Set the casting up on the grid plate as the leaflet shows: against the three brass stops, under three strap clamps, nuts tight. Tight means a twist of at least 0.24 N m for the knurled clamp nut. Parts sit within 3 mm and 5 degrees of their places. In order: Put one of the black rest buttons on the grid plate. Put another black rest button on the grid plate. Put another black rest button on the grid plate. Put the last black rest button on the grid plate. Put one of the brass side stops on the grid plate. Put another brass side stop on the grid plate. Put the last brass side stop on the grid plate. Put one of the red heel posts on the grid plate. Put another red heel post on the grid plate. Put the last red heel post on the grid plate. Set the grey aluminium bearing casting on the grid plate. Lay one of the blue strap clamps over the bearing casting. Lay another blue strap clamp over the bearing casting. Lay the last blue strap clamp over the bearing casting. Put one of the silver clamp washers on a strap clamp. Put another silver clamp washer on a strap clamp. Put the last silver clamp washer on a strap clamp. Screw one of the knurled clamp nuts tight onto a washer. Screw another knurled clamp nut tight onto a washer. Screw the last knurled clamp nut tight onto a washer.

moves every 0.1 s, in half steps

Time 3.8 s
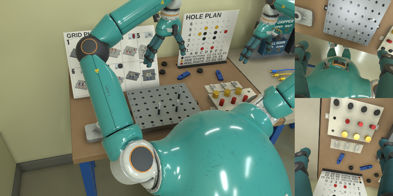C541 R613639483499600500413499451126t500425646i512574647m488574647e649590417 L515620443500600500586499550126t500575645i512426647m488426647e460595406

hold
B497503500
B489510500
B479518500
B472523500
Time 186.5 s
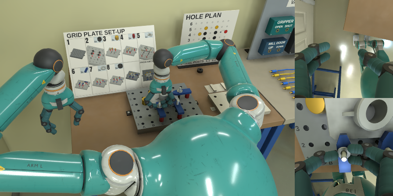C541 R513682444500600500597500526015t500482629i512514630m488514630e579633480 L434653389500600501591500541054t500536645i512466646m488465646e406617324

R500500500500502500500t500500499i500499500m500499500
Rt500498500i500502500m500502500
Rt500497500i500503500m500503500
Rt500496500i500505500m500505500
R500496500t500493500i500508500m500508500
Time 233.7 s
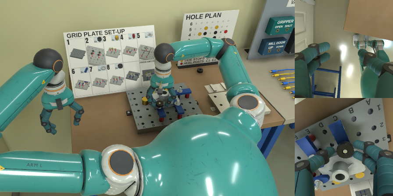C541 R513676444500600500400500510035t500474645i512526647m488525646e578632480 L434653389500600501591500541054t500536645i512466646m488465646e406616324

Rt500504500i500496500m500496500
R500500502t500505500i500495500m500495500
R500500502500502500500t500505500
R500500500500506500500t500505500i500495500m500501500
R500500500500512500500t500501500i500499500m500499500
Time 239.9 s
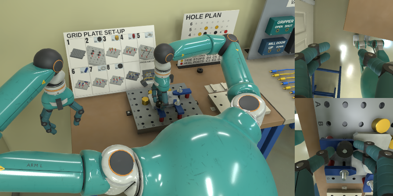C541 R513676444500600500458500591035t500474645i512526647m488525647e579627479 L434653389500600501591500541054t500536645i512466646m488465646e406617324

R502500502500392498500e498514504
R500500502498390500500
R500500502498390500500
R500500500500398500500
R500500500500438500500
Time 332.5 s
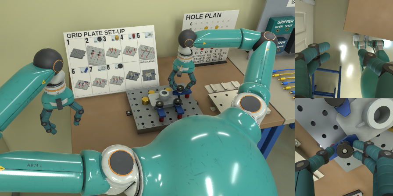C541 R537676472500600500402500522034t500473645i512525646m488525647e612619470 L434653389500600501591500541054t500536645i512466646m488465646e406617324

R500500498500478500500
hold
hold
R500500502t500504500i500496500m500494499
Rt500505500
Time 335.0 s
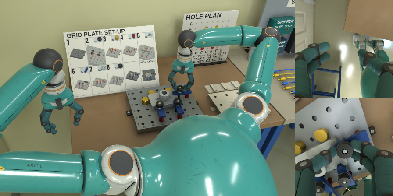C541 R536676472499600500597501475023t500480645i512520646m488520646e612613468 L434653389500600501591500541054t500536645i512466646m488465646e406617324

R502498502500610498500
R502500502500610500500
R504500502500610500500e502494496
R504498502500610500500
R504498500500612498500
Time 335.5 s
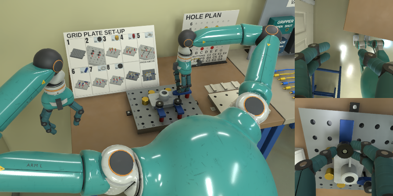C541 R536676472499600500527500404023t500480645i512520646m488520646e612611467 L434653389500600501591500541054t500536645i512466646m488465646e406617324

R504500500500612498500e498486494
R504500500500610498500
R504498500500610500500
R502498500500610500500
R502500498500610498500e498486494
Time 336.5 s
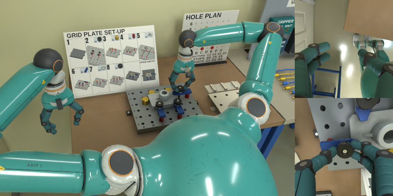C541 R537676472500600500402499481023t500480645i512520646m488520646e612607465 L434653389500600501591500541054t500536645i512466646m488465646e406617324

hold
R500498500t500521491i500483494m500483494
R500498500500498500500t500507497i500494498m500494498
R500498500500494500500t500499500i500501500m500501500
R500498500500482500500t500498500i500502500m500502500
R500500500500446500500t500497500i500503500m500503500
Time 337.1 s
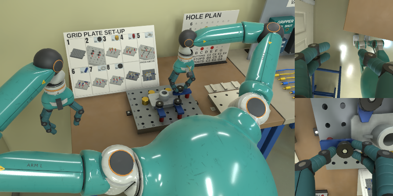C541 R537676472500600500405499469028t500477645i512523646m488522647e612607465 L434653389500600501591500541054t500536645i512466646m488465646e406617324

R500500502500410500500e500504502
R500500502500392500500t500498500i500502500m500502500
R498500500500388500500t500499500
R500500500500388500500e500506504
R500500500500388500500t500499500m500501500
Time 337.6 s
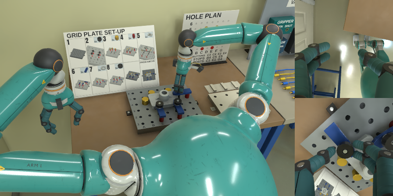C541 R537676472500600500476500403032t500475645i512525646m488524647e612609466 L434652389500600501591500541054t500536645i512466646m488465646e406617324

R498500500500388500500
R498502500500390500500t500499500e500508504
R498500500500390500500
R498500498500388500500t500499500
R500500498498388500500i500501500e500504502
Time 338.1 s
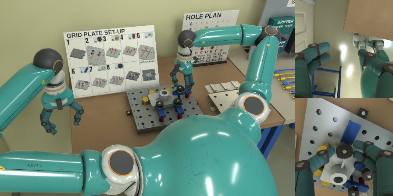C541 R536676472500600500573500432034t500474645i512525646m488525647e611612468 L434653389500600501591500541054t500536645i512466646m488465646e406617324

R500500500498388500500
R498500500500388502500
R500500498500388502500
R502500498500390500500e500502500
R500500498500392500500
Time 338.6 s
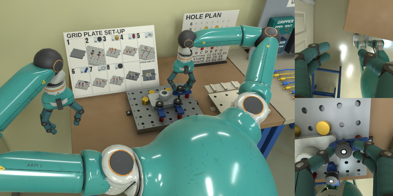C541 R536676472500600500596500530034t500474645i512526646m488525647e612613468 L434653389500600501591500541054t500536645i512466646m488465646e406617324

R500500498500390500500
R500500500498390500500
R500500500498390500500e502506502
R502500498500388500500
R502500498500388500500
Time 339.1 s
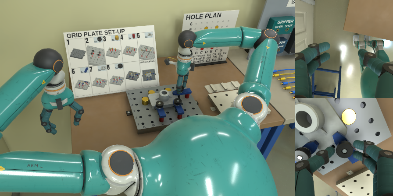C541 R536676471500600500522500598034t500474645i512526646m488525647e612616469 L434653389500600501591500541054t500536645i512466646m488465646e406617324

R502500500500388500500e502506502
R502500502498388500500
R500500502498388500500
R502502500500390500500e502504500
R502500500500390500500
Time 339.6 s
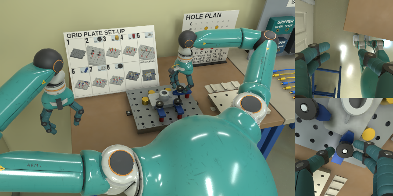C541 R537676471500600500426500567034t500474645i512526646m488525647e612618470 L434653389500600500591500541054t500536645i512466646m488465646e406617324

R500498500498388500500
R500500502498396500500
R500502502500436500500
R500500500500476500500e500494498
hold
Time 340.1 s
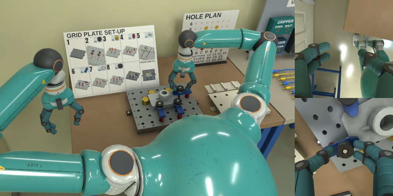C541 R537676472500600500401500512034t500474645i512526646m488525647e612619470 L434652389500600501591500541054t500536645i512466646m488465646e406617324

hold
R500500500500502500500t500503500i500496500m500496500
Rt500504500i500495500m500495500
R498498500500502500500m500495500
R498500500500504500500t500504501i500495500m500499500
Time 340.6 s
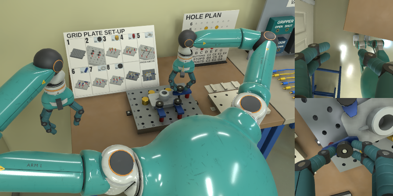C541 R536676472500600500401500514028t500477645i512522647m488522647e612618470 L434653389500600501591500541054t500536645i512466646m488465646e406617324

R500500498500512500500t500501501i500495500
R502500498500524500500i500499500m500498500
R500500500500554500500t500511496i500492497m500489497
R500500500502582500500t500522490i500484494m500480493
R500500500502592500500t500525488i500481492m500479491e500490496
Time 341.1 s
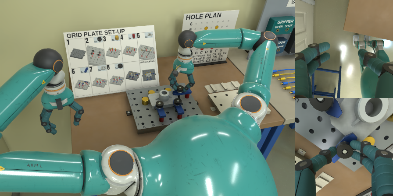C541 R536676471500600500418500558023t500479645i512519646m488520647e612618470 L434653389500600501591500541054t500536645i512466646m488465646e406617324

R500500500500594500500i500481493m500478492
R500498500500596500500t500526487i500479492m500476491
R500498500500596500500t500527486i500478491m500475490
R500498500500596500500e500490496
R500498500500588500500
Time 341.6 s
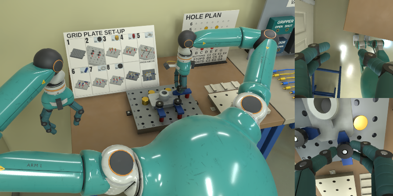C541 R536676471500600500486500599023t500480645i512519646m488520646e612616469 L434653389500600501591500541054t500536645i512466646m488465646e406617324

R500498500500554500500
R502498500500520500500
hold
hold
R502498500500544500500
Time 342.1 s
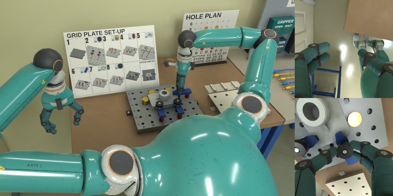C541 R536676471500600500516500599022t500480645i512519646m488520646e612616469 L434653389500600501591500541054t500536645i512466646m488465646e406617324

R500498500500590500500
R500498500500606500500e498488496
R500498500500608500500
R500498500500608500500
R500498498500600500500
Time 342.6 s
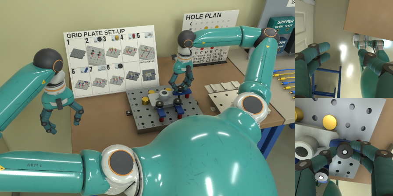C541 R536676472500600500591500541022t500480645i512519646m488520646e612614469 L434653389500600501591500541054t500536645i512466646m488465646e406617324

R500498498500562500500e498490496
hold
hold
R502498498500500500500
hold
R500498498500506500500
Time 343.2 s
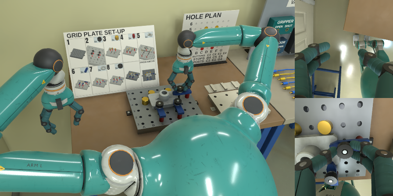C541 R536676472500600500597500523022t500480645i512519646m488520646e611613468 L434653389500600501591500541054t500536645i512466646m488465646e406617324

R500498498500544500500
R500498498500584500500
R500498498500604500500
R500498498500608500500e500490496
R500498498500608500500
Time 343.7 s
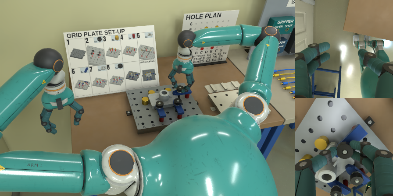C541 R536676472500600500582500443022t500480645i512519646m488520646e611612468 L434652389500600501591500541054t500536645i512466646m488465646e406617324

R500498498500600500500
R500498498500562500500
R498498498500522500500
hold
hold
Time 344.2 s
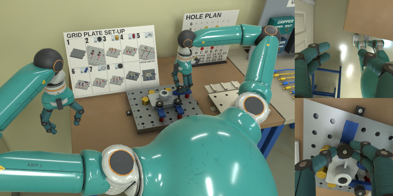C541 R536676472500600500555500416022t500480645i512519646m488520646e611612468 L434653389500600501591500541054t500536645i512466646m488465646e406617324

R498498498500544500500e500490496
R500498498502590500500
R500498498502606500500
R500498498500606500500e500490494
R498498498500608500500
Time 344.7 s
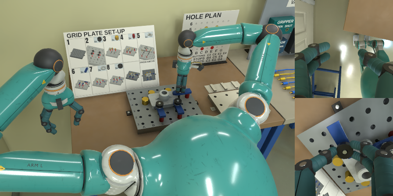C541 R537676472500600500475500403022t500480644i512519646m488520646e611610467 L434653389500600500591500541054t500536645i512466646m488465646e406617324

R498498498502600500500
R498498498502562500500
R498498500500522500500
R498498500
hold
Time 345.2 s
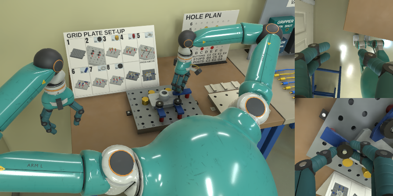C541 R537676472500600500440500420022t500480645i512519646m488520646e611609466 L434652389500600501591500541054t500536645i512466646m488465646e406617324

R498498500500506500500
R498498500502538500500e500490496
R498498498502572500500
R498498498500588500500
R498498498500586500500
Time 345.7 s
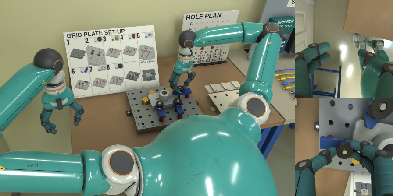C541 R537676472500600500408500462022t500479645i512518646m488520646e611608466 L434653389500600501591500541054t500536645i512466646m488465646e406617324

R498498500500554500500t500528487i500480492
R500498500500520500500
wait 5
R500496500
hold
hold
Rt500515495i500489497m500487496
R498496500500498500500t500501500i500499500m500499500
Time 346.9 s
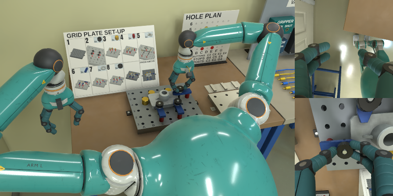C541 R537676472500600500403500477023t500479645i512519646m488520647e611607466 L434653389500600501591500541054t500536645i512466646m488465646e406617324

R500496500500494500500t500499500i500501500m500501500
R500498500500484500500t500498500i500503500m500503500e498494498
R500498500500448500500t500497499i500503499m500503499
R500500502500410500500
R500502502500394500500m500502500
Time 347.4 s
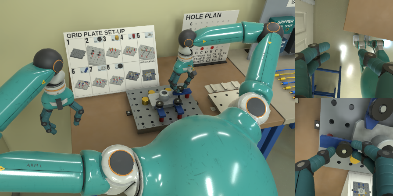C541 R537676472500600500419500442031t500475645i512522646m488523646e611608466 L434653389500600501591500541054t500536645i512466646m488465646e406617324

R498500500500392500500i500502500m500502500e502504502
R498500500500392500500t500500501i500502501
R498500500500392500500t500499501i500502501
R500500500500392500500
R500500500500392500500i500501500e500504502
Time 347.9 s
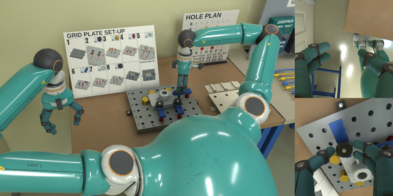C541 R536676472500600500507500400034t500474645i512525647m488525646e611610467 L434653389500600501591500541054t500536645i512466646m488465646e406617324

R500500500500392500500
R498500500500392500500
R500500500500392500500
R498500500500392500500e500504502
R500500498498392500500
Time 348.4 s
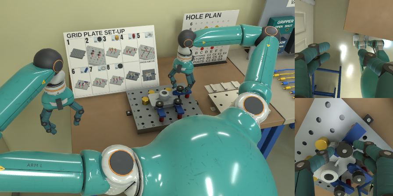C541 R536676472500600500589500455034t500474646i512525647m488525646e611612468 L434653389500600501591500541054t500536645i512466646m488465646e406617324

R500500498498392500500
R500500498500394500500e500504502
R500500498500394500500
R500500498500392500500
R500500500500392500500
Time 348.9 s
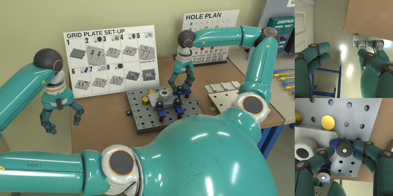C541 R536676471500600500585500552034t500474646i512525647m488525646e611614469 L434653389500600501591500541054t500536645i512466646m488465646e406617324

R502500500498392500500e502502500
R502500500498392500500
R502500500500392500500
R502500500500392500500
R500500500498392500500e502506502
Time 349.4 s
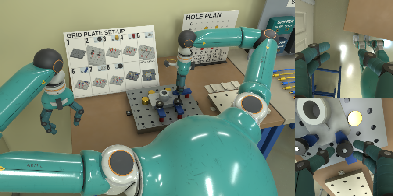C541 R536676471500600500500500600034t500474646i512525647m488525646e612616469 L434653389500600501591500541054t500536645i512466646m488465646e406617324

R500500500498392500500
R502500500500392500500
R502500500500400500500e502502500
R500500500500438500500
R500500500500478500500
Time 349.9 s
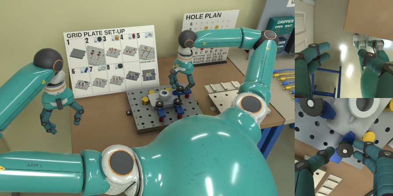C541 R537676471500600500423500564034t500474646i512525647m488525646e612617470 L434652389500600501591500541054t500536645i512466646m488465646e406617324

hold
hold
hold
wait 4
R500504500t500505500i500495500m500496500
hold
